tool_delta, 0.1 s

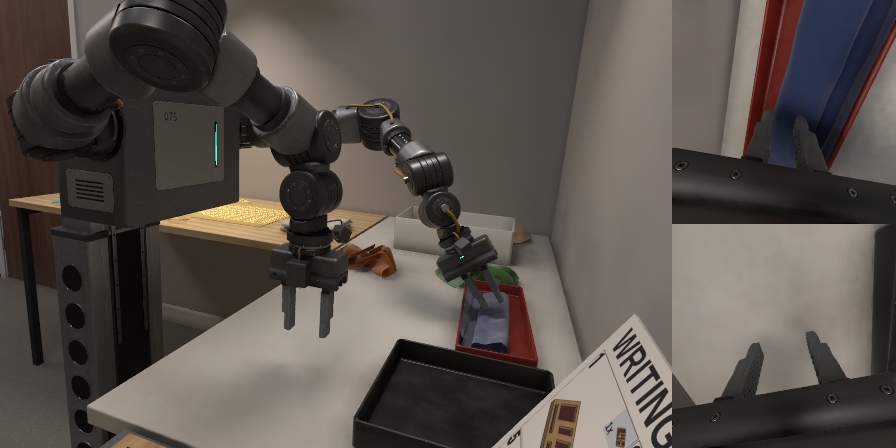R -30 308 648, 0 100 0, 93 0 -38, 50. L 331 329 848, 54 81 -22, -77 58 25, 23. Base. Camera 1161, 1 22 98, 100 -5 0

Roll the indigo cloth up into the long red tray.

R500500500 L500498511500500500500 B500500500
